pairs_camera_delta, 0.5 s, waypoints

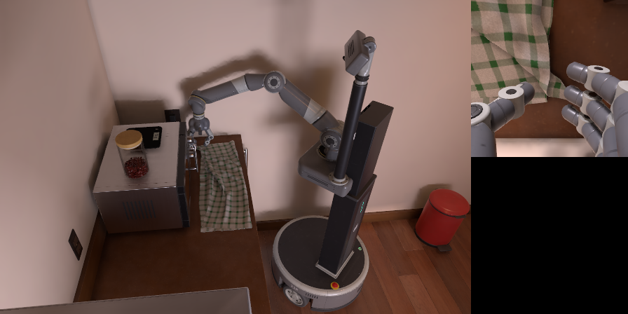R -197 -77 1980, -3 77 64, -100 3 -9, 36, tips 0 -31 176, 30 29 178, 0 28 178, -30 29 178. Camera 2166, -1 -77 -64

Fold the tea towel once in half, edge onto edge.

position x=-2 y=-8 z=-5 rotation rx=-0.3 ry=-0.1 rz=+0.1 grip=+10 thumb thumb_x=+0 thumb_y=-5 thumb_z=+0 index index_x=+0 index_y=+5 index_z=+0 middle middle_x=+0 middle_y=+5 middle_z=+0 ring ring_x=+0 ring_y=+5 ring_z=+0
